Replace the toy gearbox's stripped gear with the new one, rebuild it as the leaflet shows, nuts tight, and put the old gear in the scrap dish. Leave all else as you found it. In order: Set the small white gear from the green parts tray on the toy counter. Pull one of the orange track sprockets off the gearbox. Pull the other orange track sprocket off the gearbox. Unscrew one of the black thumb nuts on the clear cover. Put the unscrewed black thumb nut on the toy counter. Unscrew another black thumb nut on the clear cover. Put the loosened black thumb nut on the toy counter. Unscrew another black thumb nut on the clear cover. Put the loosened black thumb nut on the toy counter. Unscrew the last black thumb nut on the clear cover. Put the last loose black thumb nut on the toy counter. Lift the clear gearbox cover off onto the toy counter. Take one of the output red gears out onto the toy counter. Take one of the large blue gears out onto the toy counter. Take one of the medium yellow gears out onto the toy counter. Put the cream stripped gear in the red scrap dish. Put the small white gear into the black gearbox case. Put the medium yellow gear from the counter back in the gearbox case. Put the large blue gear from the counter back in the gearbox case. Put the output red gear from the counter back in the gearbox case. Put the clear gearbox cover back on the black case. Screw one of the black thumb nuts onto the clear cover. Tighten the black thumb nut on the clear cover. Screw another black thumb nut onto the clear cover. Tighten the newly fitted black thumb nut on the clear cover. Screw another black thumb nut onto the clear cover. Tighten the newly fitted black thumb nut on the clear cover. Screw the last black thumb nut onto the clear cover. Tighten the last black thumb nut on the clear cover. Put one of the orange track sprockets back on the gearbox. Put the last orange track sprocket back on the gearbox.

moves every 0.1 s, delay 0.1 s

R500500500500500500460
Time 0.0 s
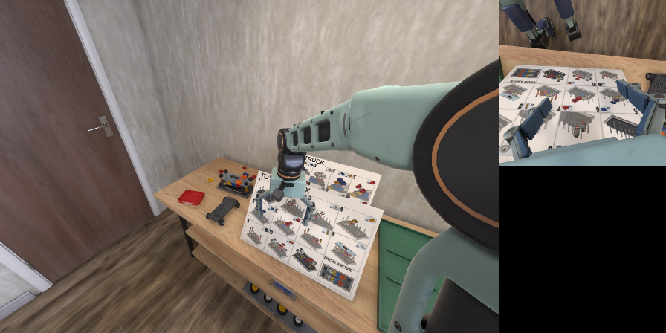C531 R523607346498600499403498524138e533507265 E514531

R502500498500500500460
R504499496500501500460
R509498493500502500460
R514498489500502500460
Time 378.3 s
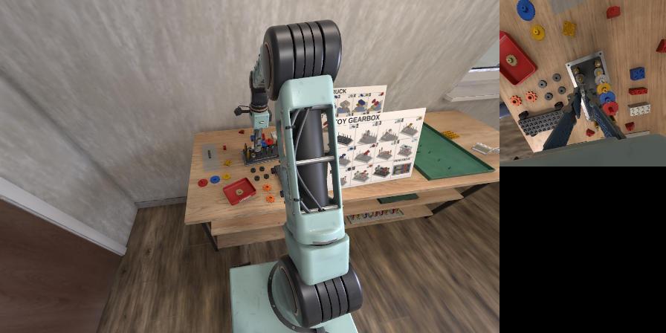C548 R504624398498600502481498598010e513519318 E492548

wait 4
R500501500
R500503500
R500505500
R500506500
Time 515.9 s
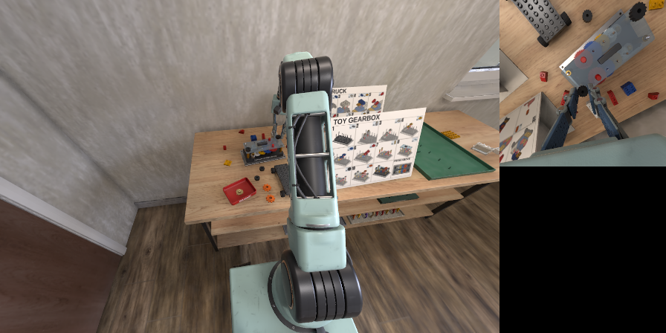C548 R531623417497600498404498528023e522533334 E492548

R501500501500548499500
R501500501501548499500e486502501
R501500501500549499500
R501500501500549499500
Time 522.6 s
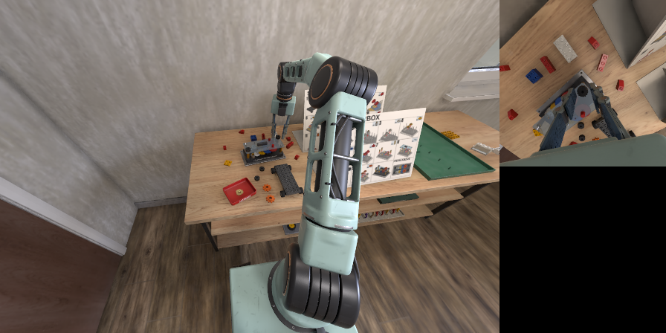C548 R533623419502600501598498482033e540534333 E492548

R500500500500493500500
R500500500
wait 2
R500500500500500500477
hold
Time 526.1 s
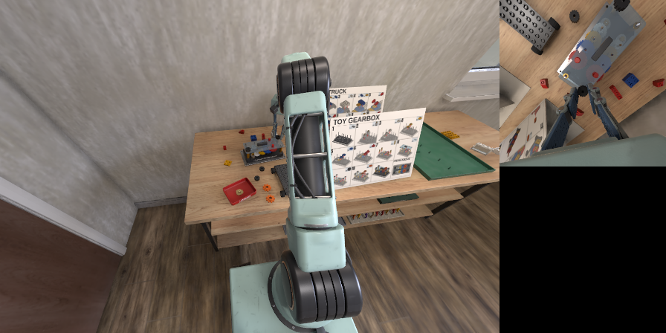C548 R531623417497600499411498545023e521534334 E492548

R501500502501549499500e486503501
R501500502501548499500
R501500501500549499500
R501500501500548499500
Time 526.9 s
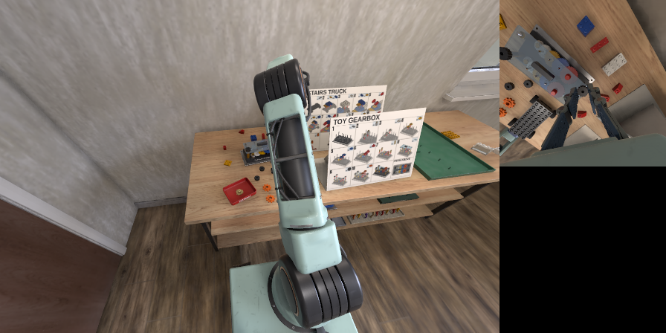C548 R531623419499600502538498593023e512536334 E492548

R501500500500550500500
R501500500500548500500
R501500500499546500500
R501500500499540500500
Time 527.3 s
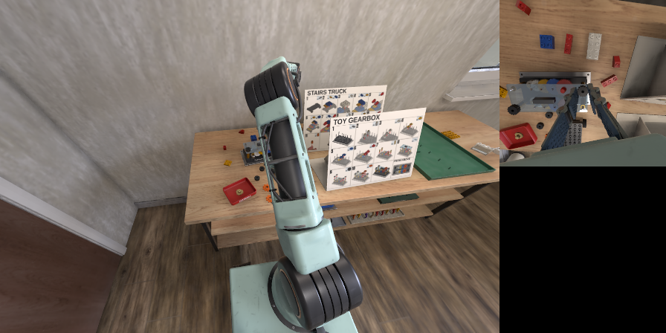C548 R532623419500600503591498542023e508538335 E492548

R501500500500533500500
R501500500500523500500
R501500500500514499500
R500500500500507500500
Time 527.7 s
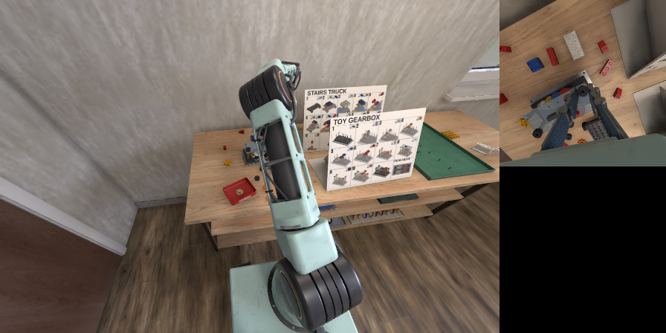C548 R533623419502600502600499499023e505540335 E492548

hold
hold
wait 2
R501500500500500500514
R501500500500500500510
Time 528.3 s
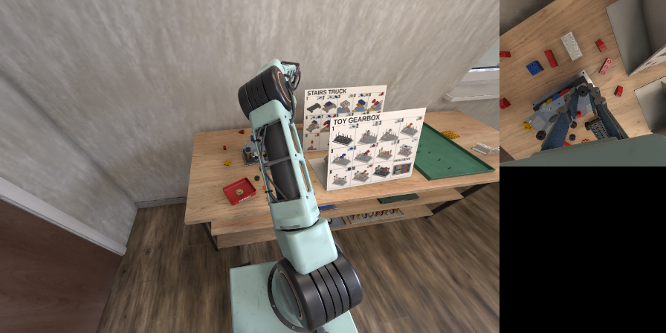C548 R533623419502600502600499495023e505540335 E492548

hold
R499501500
hold
hold
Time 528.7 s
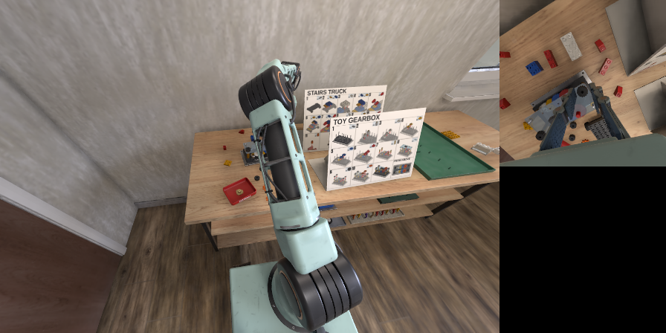C548 R533623419502600502600499495033e505540335 E492548

hold
R500500500500495500500
R500500500500488500500
R500499500500480500500e500500500
R500499500500471500500
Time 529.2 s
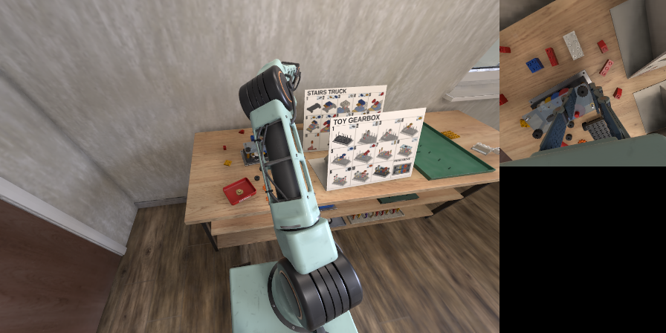C548 R533623419501600502600498504033e505540335 E492548

R500500500500462500500
R501500500500456500500
R500500500500453500500
R500500500500452500500
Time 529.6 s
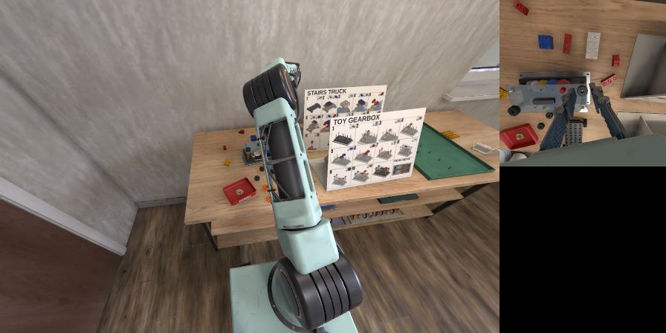C548 R532623419500600502583498556033e508538335 E492548

R500500500500452500500
R500500500500451500500
R500500501500451500500
R500500501500452500500
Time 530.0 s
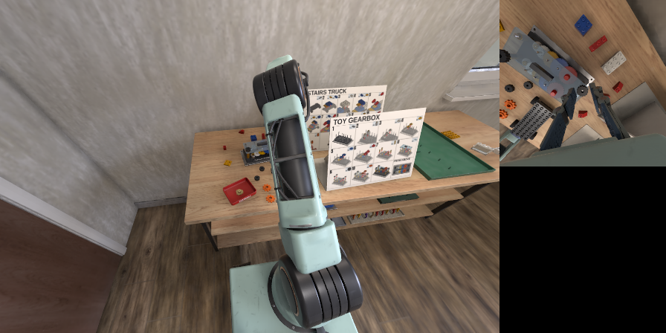C548 R532623419499600502523498597033e512536335 E492548

R500500500500451500500
R499499500500452500500
R500499500500452500500
R500500500500452501500
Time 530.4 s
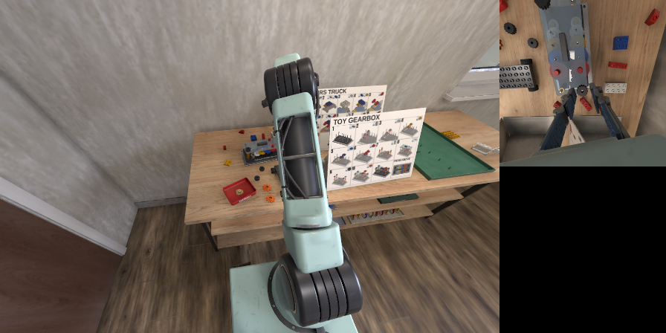C548 R531623418498600501451499587033e516535334 E492548

R500501500500452501500
R501500500500452500500
R500500500500452500500
R500500500500452500500
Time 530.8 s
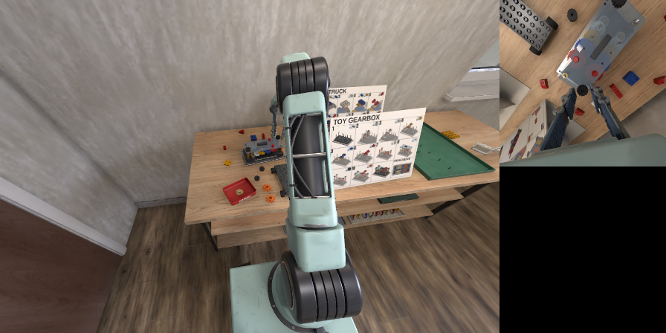C548 R532623417498600499405498530033e521534334 E492548

R501500500500452500500
R500500500500451500500
R500500500500451500500
R500500500500451500500
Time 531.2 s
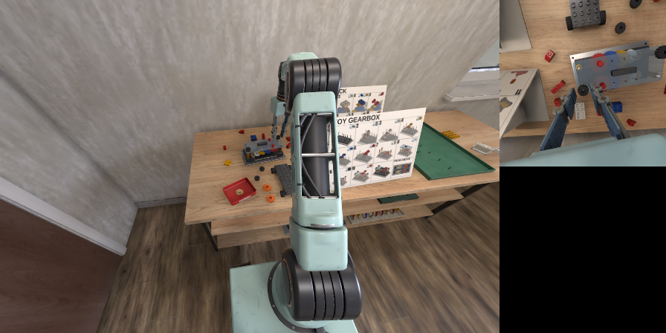C548 R532623417499600498409498458033e526533333 E492548

R500500500500452500500
R500500500500452500500
R500500499500452500500e506499499
R501500499500452500500
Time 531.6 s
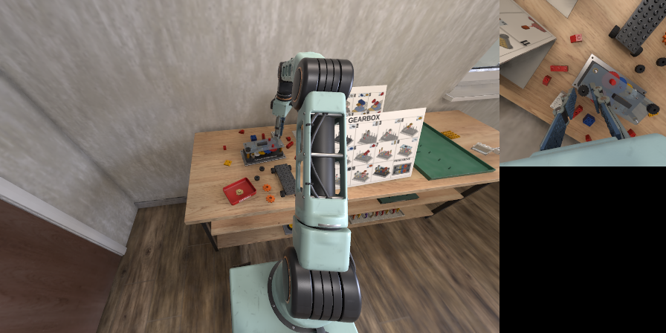C548 R533623417501600498462498407033e530533333 E492548

R500500500500452500500
R500500500500452500500
R500500500500451500500
R500500500500451500500
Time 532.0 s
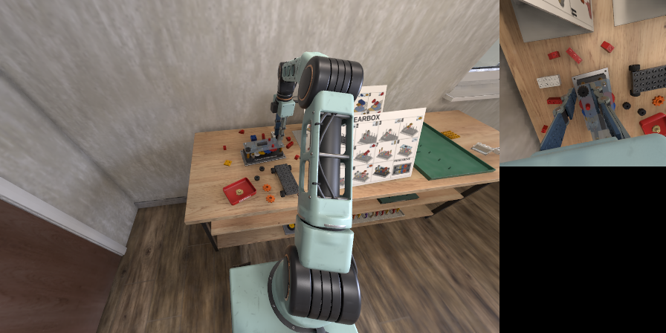C548 R534623418502600499535498406033e534533333 E492548

R500500500500453500500
R500500500500454500500
R500500500500459500500
R500500500500468500500
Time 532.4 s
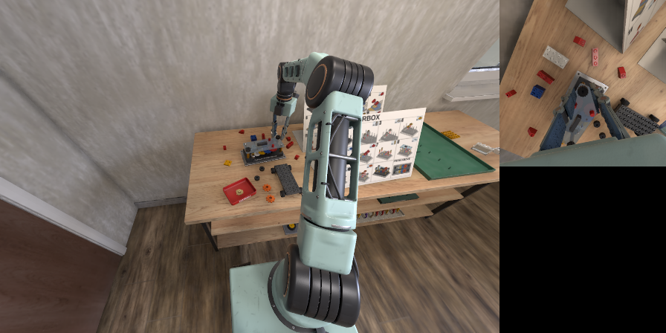C548 R533623418503600501589498454033e539534333 E492548

R500501500500477500500
R499501500500485500500
R499501500500493500500
R500500500
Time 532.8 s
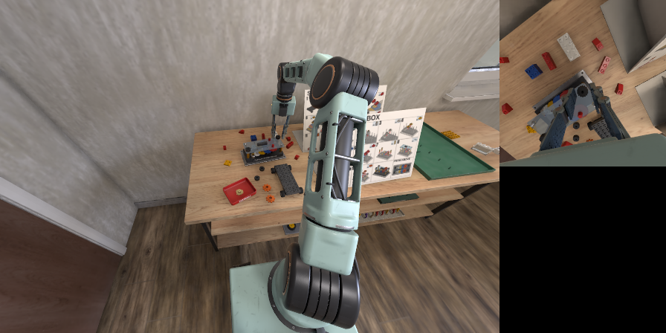C548 R533623419502600502600498490033e541534333 E492548

hold
hold
R500500500500500500477
hold
hold
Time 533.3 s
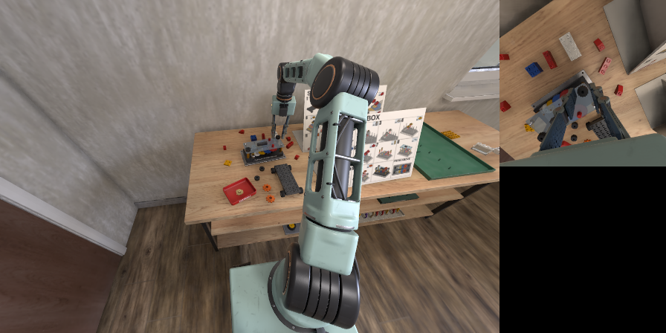C548 R533623419502600502600498492029e541534333 E492548

hold
hold
hold
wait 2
R500500500500505500500
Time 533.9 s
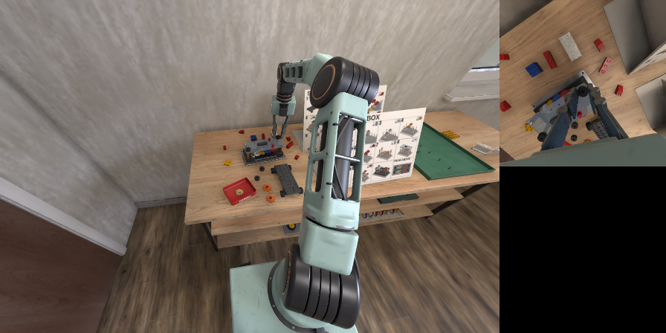C548 R533623419502600502600498492023e541534333 E492548

R500500500500512500500
R500500500500520500500
R500500500500528500500
R500500500500537500500
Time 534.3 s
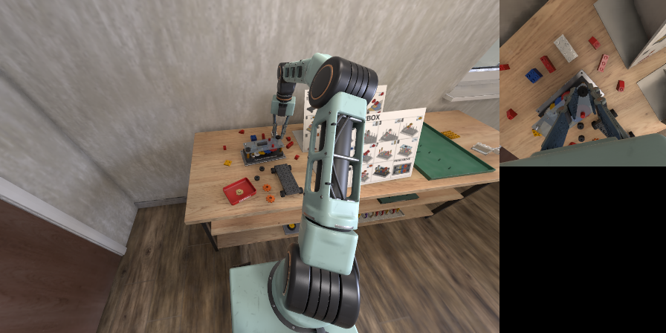C548 R533623419503600501597498475023e540534333 E492548

R500500500500544500500
R500500500500547500500
R500500500500548500500
R499500500500548500500
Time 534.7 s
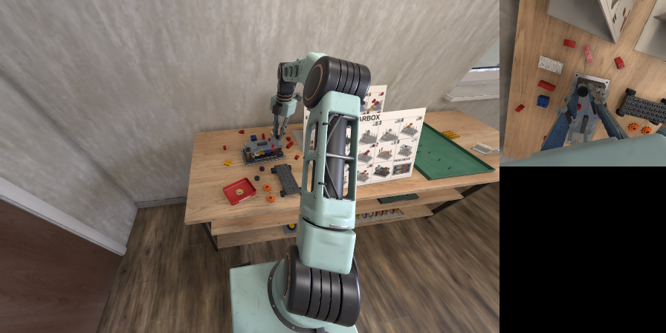C548 R534623418503600499562498422023e536533333 E492548

R500500500500549500500
R500500500500548500500
R500500501500549500500
R499500501500549500500
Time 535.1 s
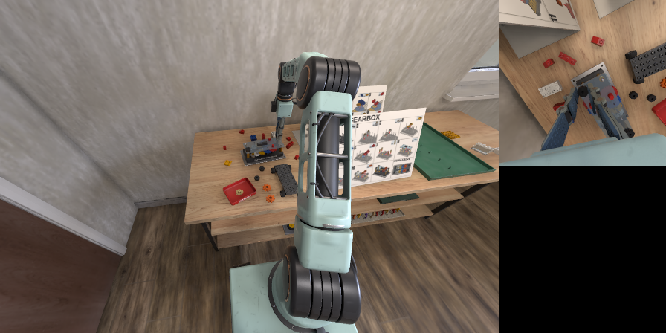C548 R533623417501600498492498400023e532533333 E492548

R499500501500549500500
R499500501500548500500
R499500501500549500500
R499500502500548500500
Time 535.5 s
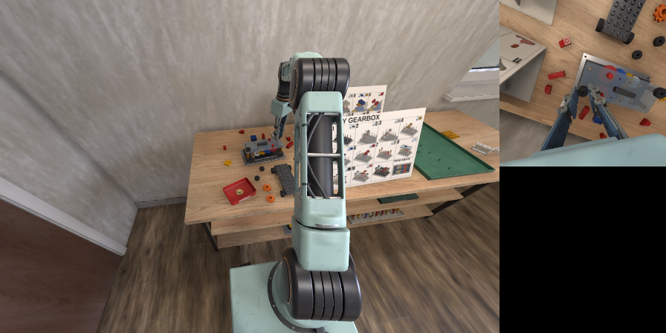C548 R533624416500600497426498432023e527533333 E492548

R500500502500549500500
R500500502500549500500
R500500502500548500500
R500500502500549500500
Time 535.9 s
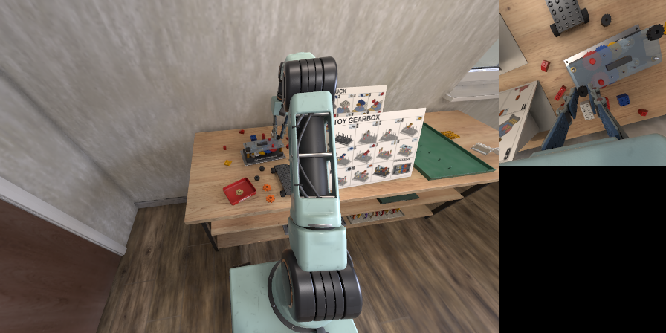C548 R532624417498600498400498500023e523533334 E492548

R500500502501548499500e486502501
R500500502501548499500
R500500502500549499500
R500500502500549499500
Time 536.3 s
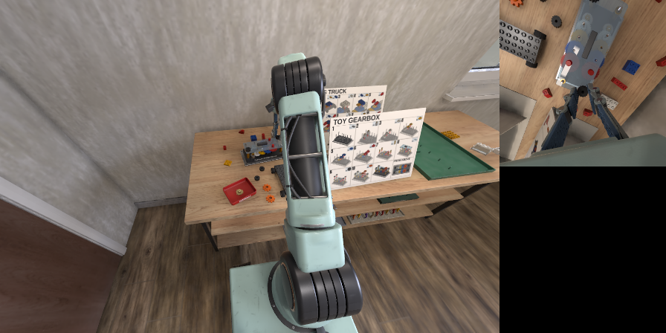C548 R531624417497600500426498568023e518534334 E492548

R500500502500549499500
R501500502500549499500
R501500502500549499500
R501500501500549499500
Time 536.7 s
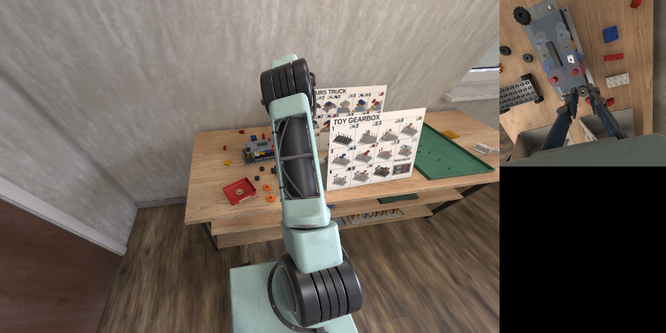C548 R531624418498600501492499600023e514536335 E492548

R501500501500549499500
R501500500500548500500
R501500500500549500500
R501500500500548499500
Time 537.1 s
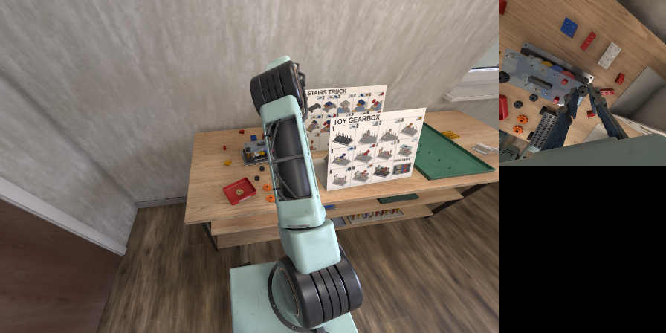C548 R532624419499600502562499578023e510537335 E492548

R501499500500546499500
R501500500500541499500
R501500500500534499500e490506502
R501500500500524499500
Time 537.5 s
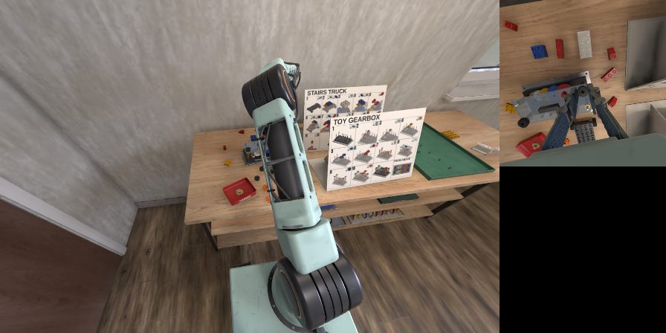C548 R533624419501600502598499522023e506539335 E492548

R500500500500515500500
R500500500500508500500
hold
hold
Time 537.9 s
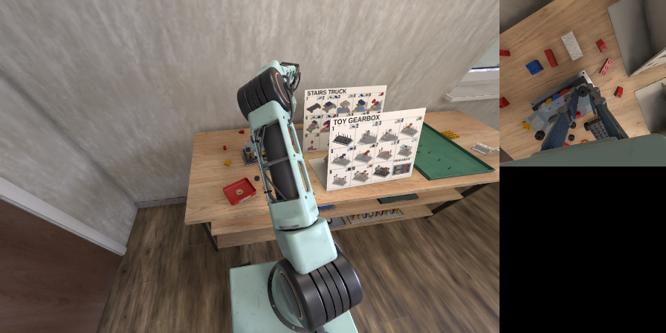C548 R533624419501600502600499496023e504540336 E492548

hold
hold
R500500500500500499514
R500500500500500500510
hold
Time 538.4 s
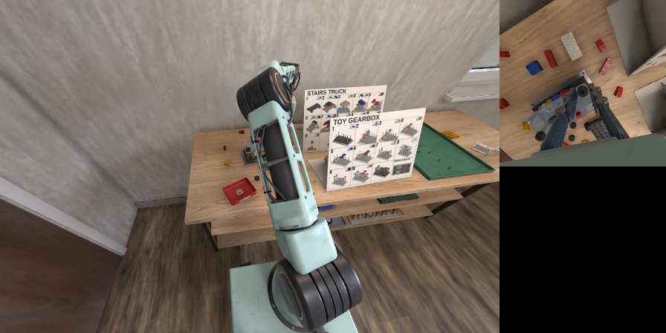C548 R533624419502600502600498496036e504540336 E492548

hold
hold
hold
R501500500500495500500
R501500500500489500500
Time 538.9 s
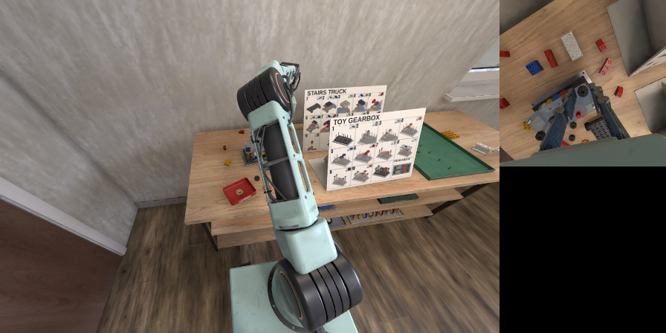C548 R533624419502600502600499496033e504540336 E492548

R500500500500480500500
R499500500500471499500
R500500500500462499500
R500500500500457500500
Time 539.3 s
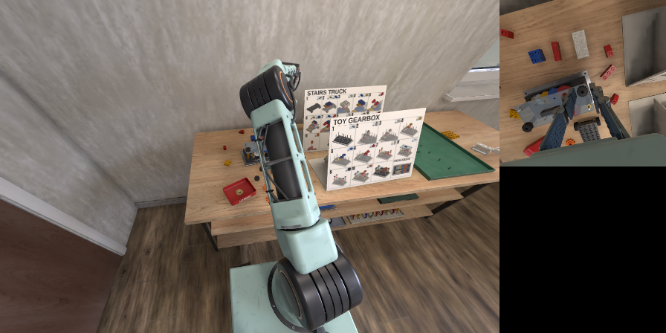C548 R533624419501600502597498525033e506539335 E492548

R500500500500453501500
R499500500500451500500
R500500500500451500500
R500499500500452500500
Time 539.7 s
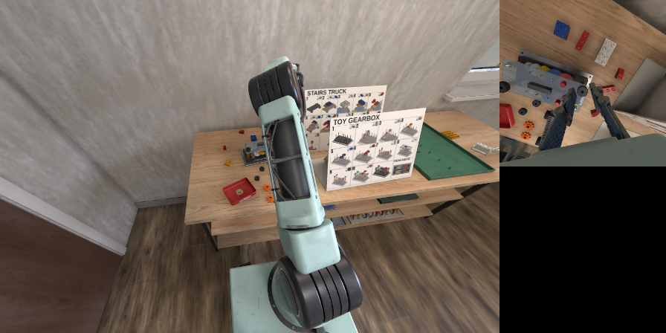C548 R532624419500600503557498582033e510537335 E492548

R501499500500452500500
R500499500500451500500
R500500500500451500500
R500500500500452500500e507499500
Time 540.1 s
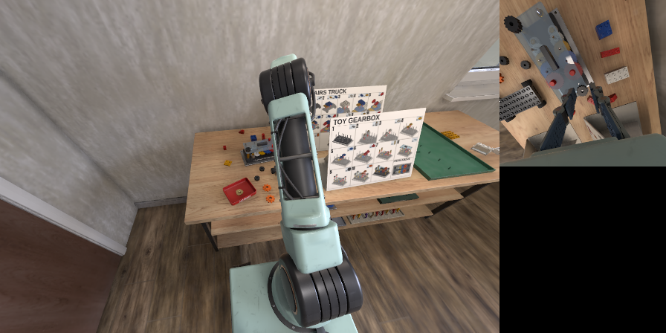C548 R531624418498600502486498599033e515535334 E492548

R500500500500451500500
R500500499500451500500
R500500499500451500500
R500500500500451500500
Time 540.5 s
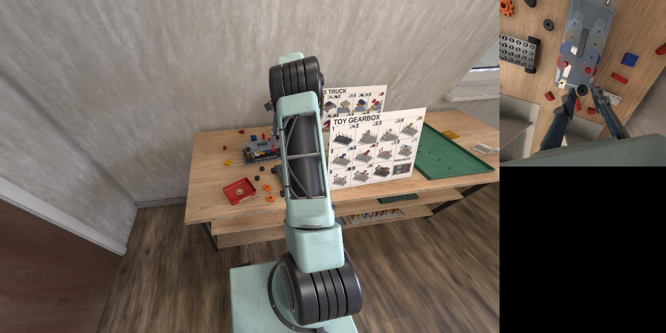C548 R531623417498600500423498564033e518534334 E492548

R500500501499452500500
R500500500499452500500
R500501500500452500500
R500499500500452500500
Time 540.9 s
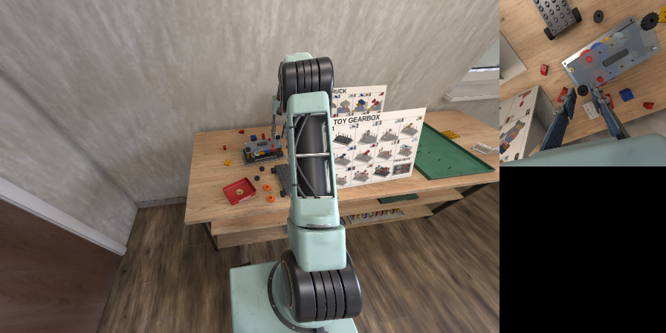C548 R532624417498600498400498494033e523533334 E492548

R500499500500452500500
R500500500500451500500
R500500500500451500500
R500500500500452500500
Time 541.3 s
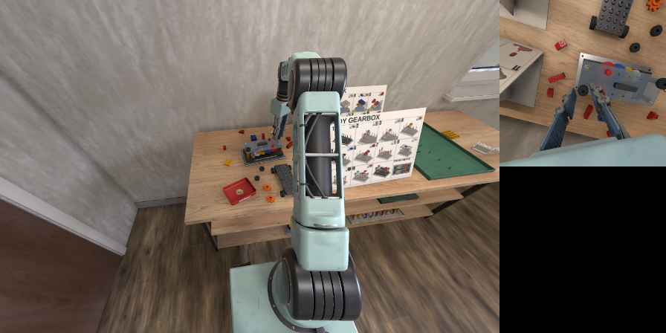C548 R533623417500600497431498428033e528533333 E492548

R500500500500451500500
R500500500500452500500
R500500500500452500500
R500500500500451500500
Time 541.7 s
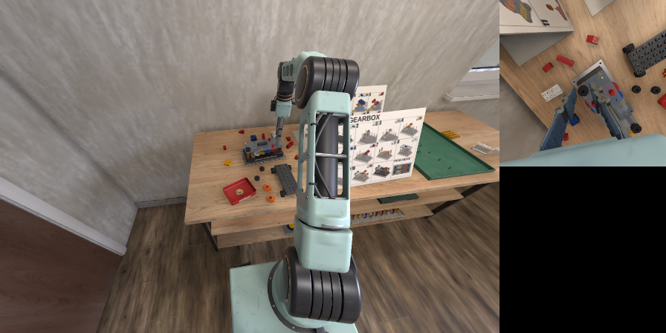C548 R533623417502600498498498400033e532533333 E492548

R500500500500452500500
R500500500500451500500
R500500500499453500500
R500500499499454500500
